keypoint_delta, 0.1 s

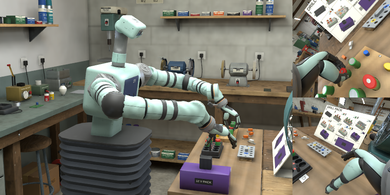R 282 444 1406, 7 86 50, 99 0 -14, 81, tips 13 -10 103, 18 89 104, 3 90 105. L 420 496 1833, 0 100 0, -95 0 32, 15, tips 13 -25 104, 17 -52 105, 3 -54 105. Base. Camera 542, 0 18 98, 100 0 0

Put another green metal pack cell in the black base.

R500500500t500500500 L501493500513499496485499505t501489497i500507498m500505499 B500500500
